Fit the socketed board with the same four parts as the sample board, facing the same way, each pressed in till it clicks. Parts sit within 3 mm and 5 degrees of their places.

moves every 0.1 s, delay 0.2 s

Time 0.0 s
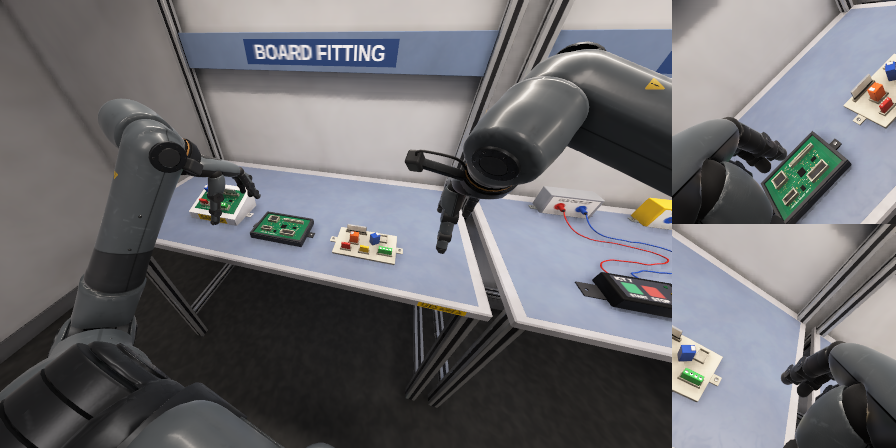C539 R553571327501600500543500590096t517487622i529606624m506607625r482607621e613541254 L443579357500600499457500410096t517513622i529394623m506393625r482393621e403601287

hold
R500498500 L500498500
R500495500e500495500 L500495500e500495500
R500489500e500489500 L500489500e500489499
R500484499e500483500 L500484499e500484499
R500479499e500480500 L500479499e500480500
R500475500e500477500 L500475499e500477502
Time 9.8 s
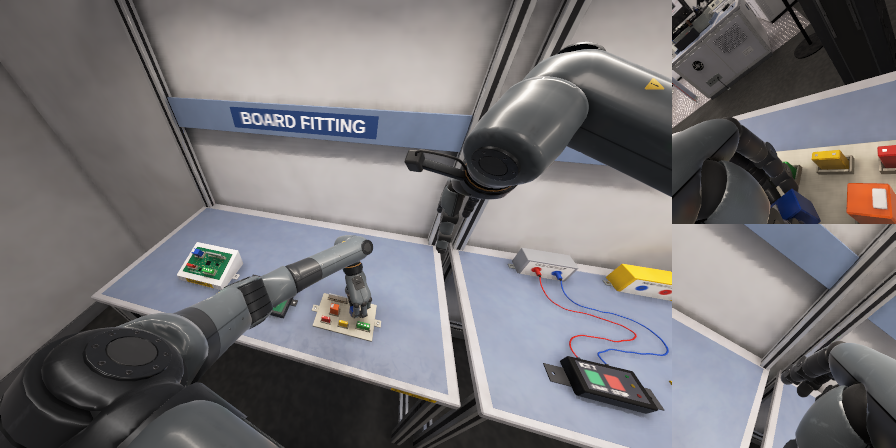C539 R553571327501600500543500590096t517487622i529606623m506607625r482607621e613541254 L518681348500600500462500592018t517472624i525437625m506437625r487460567e455608311

L500490500i499514495m500515493r500500497
L499486500t503470488i499515495m500516493r500500497
L499483499r500500497
L500484499t504471488r500500497
L500488500t503473489i499513495m500515493r500500497
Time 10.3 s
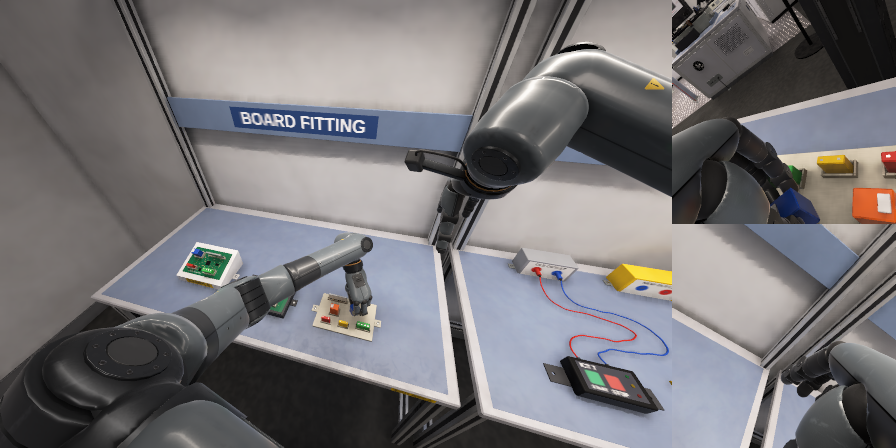C539 R553571327501600500543500590096t517487622i529606623m506607625r482607621e613541254 L518676348500600500462500592015t517469623i525437624m506438624r487460562e453608311

L500494500t503475491i499512496m500513494
L500498500t503477492r500499497
Lt503478492i499511496m500512495
Lt502479493
L499498500t502480493i499510497m500511495r500499499
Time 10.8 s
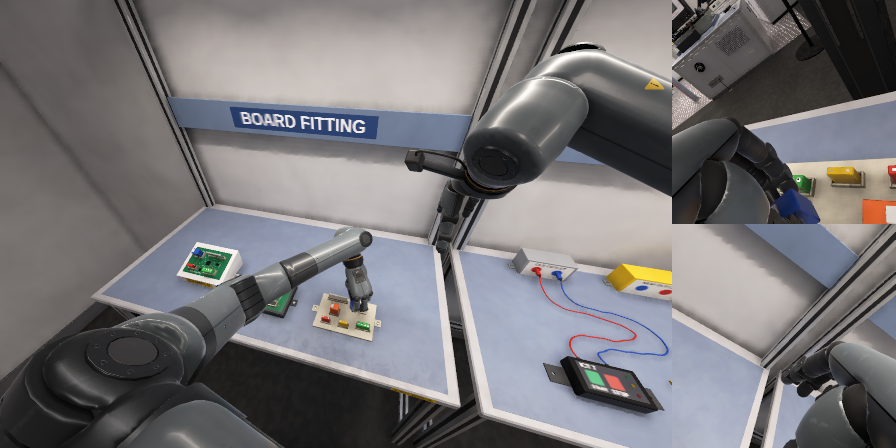C539 R553571327501600500543500590096t517487622i529606623m506607625r482607621e613541254 L518672348500600500462500592015t517470623i525437624m506438624r487459558e452607311

L496491501
L489484503500498500500r500499499
L474486508500489500500
L461493512500479500500
L456498513500470500500
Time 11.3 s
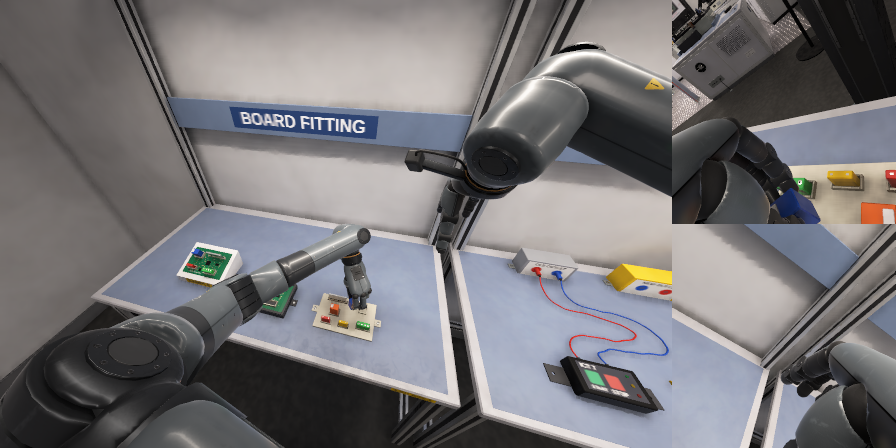C539 R553571327500600500543500590096t517487622i529606623m506607625r482607621e613541254 L515667349500600500459500591016t517470623i525437625m506438624r486458557e445607311

L457500513500464500500
L458500512500462500500
L459500512500462500500
L459500512500462500500
L459501513500462500500
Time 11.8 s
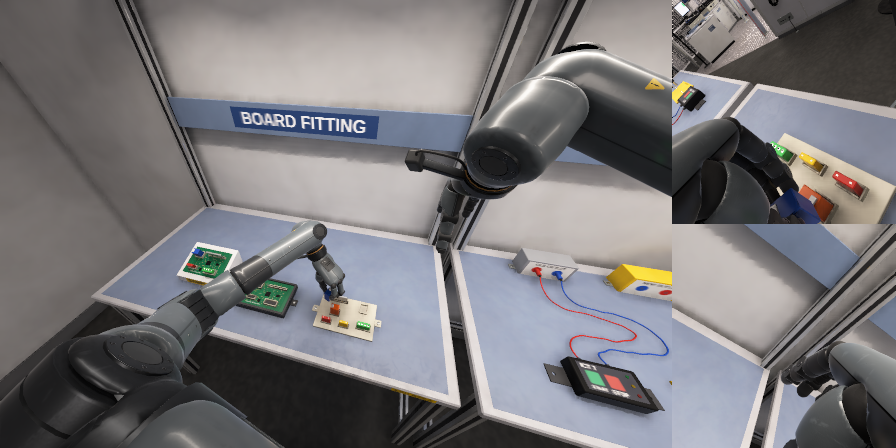C539 R553571327501600500543500590096t517487622i529606623m506607625r482607621e614541254 L493666357499600500414499551015t517470623i525437625m506438624r486458556e423610297

L458501513501461500500
L459500512501462500500
L459500512500462500500
L460500513500462500500
L460500513501462500500
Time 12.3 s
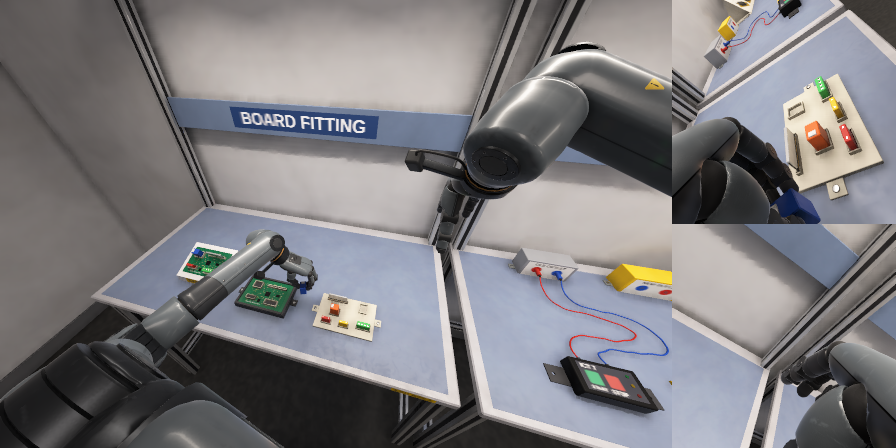C539 R553571327500600500543500590096t517487622i529606623m506607625r482607621e614541254 L470666365499600500402499482015t517470623i525437625m506438624r486458556e409611280

L460500513501462500500e498509471
L460500512500461500500e504512474
L459500512500462500500e509513479
L458501513501466501500
L458503513500471501500
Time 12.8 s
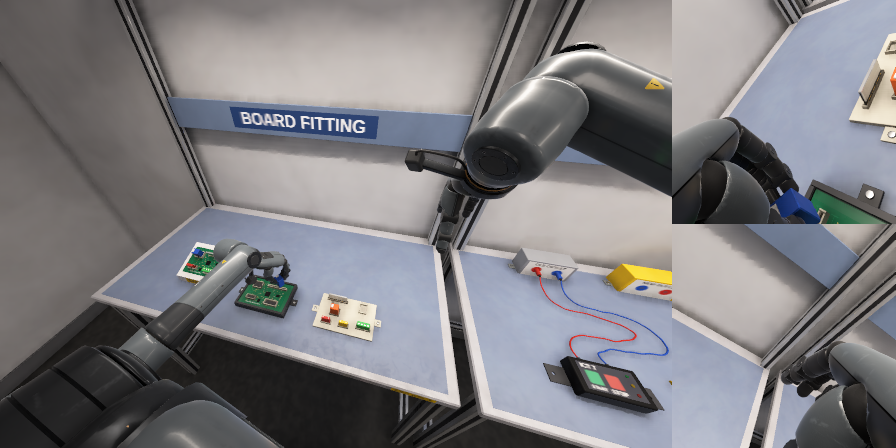C539 R553571327501600500543500590096t517487622i529606623m506607625r482607621e613541254 L447666372500600500438500422015t517470623i525437625m506438624r486458556e408615266

L465507511500482500500
L475511508500492501500
L487514504
L495514501
L500509500
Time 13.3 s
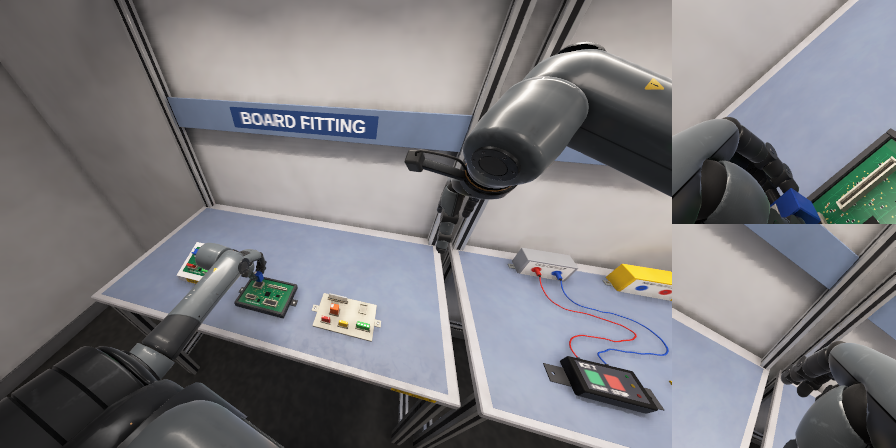C539 R553571327501600500543500590096t517487622i529606623m506607625r482607621e613541254 L428670378500600500470500405015t517470623i525437625m506438624r486458556e411617265

hold
hold
hold
L500503498501500499500
L500505496502500499500
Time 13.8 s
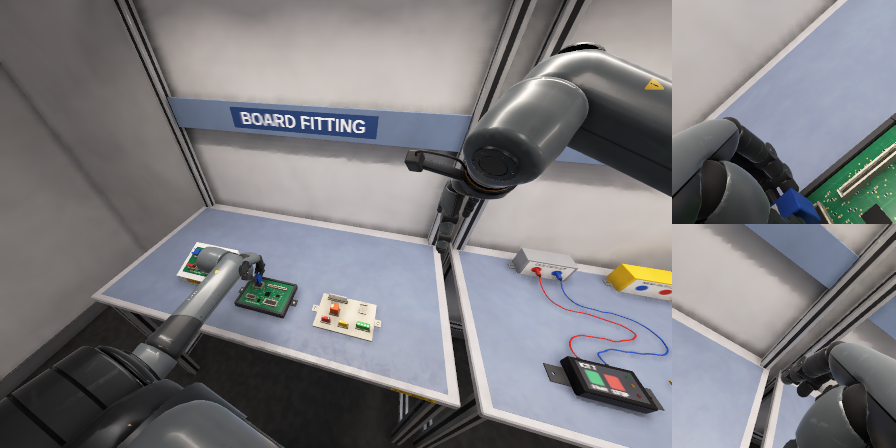C539 R553571327501600500543500590096t517487622i529606623m506607625r482607621e613541254 L428672378499600500470500405015t517470623i525437625m506438624r486458556e411618265

L500504497
L500501499501501500500
hold
hold
hold
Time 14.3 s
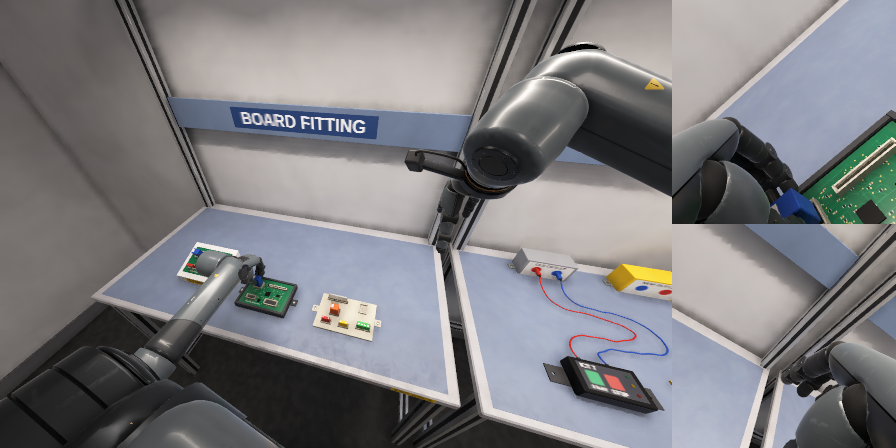C539 R553571327501600500543500590096t517487622i529606623m506607625r482607621e613541254 L428674377500600502469502405015t517470623i525437625m506438624r486458556e411618263

L499501501
L500504501
L501506500
hold
L500501500
L500500500
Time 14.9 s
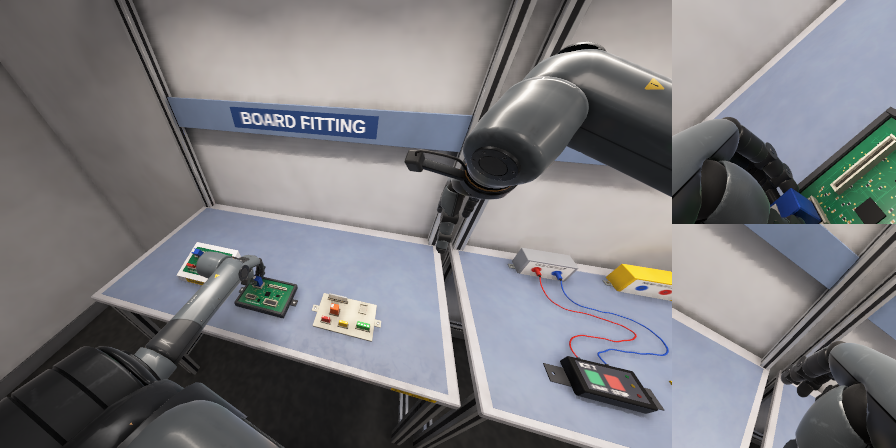C539 R553571327501600500543500590096t517487622i529606623m506607625r482607621e613541254 L428676377500600502469502405015t517470623i525437625m506438624r486458556e412618264

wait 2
L500502500
L500504500
L500504499
L500504499
Lt502479493i499511496m500512495
